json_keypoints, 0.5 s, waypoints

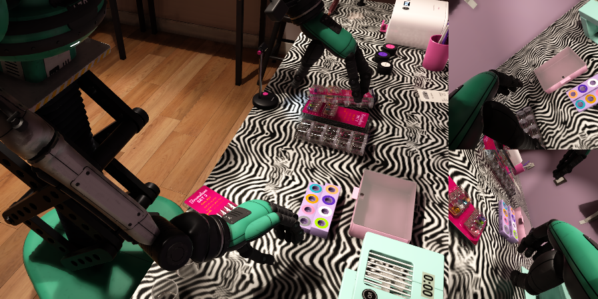R 583 -190 53, 54 20 -82, 24 90 37, 30, tips 15 25 124, 21 69 125, 4 70 125, -12 70 122, -27 72 109. L 591 76 199, 0 0 -100, -100 0 0, 96, tips 15 12 123, 21 -106 124, 4 -106 125, -13 -107 122, -28 -104 102. Camera 658 -594 614, -28 70 -66, 93 37 0
{"right": {"points": [518.7, -214.0, 151.5, 577.2, -212.3, 43.9, 589.1, -167.8, 62.5], "thumb": [15.1, 24.7, 124.3], "index": [21.0, 69.3, 125.4], "middle": [4.0, 69.7, 125.1], "ring": [-12.4, 69.5, 121.7], "little": [-27.4, 71.8, 109.3]}, "left": {"points": [591.5, 76.0, 319.0, 533.5, 76.1, 199.0, 649.5, 76.1, 199.0], "thumb": [15.0, 12.0, 123.1], "index": [21.1, -105.6, 124.2], "middle": [4.0, -106.2, 125.3], "ring": [-12.6, -106.9, 121.5], "little": [-28.1, -104.4, 102.2]}}

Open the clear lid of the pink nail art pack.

{"right": {"points": [518.5, -213.9, 151.5, 577.1, -212.3, 43.8, 589.0, -167.7, 62.5], "thumb": [15.1, 24.5, 124.3], "index": [20.9, 69.4, 125.7], "middle": [4.1, 69.6, 124.8], "little": [-27.3, 71.7, 109.3]}, "left": {"points": [591.7, 76.1, 318.9, 545.9, 76.1, 198.9, 637.5, 76.1, 198.9], "index": [15.4, -105.7, 124.2], "middle": [6.1, -43.2, 76.0], "ring": [-10.5, -40.3, 73.6], "little": [-20.8, -38.9, 75.5]}}
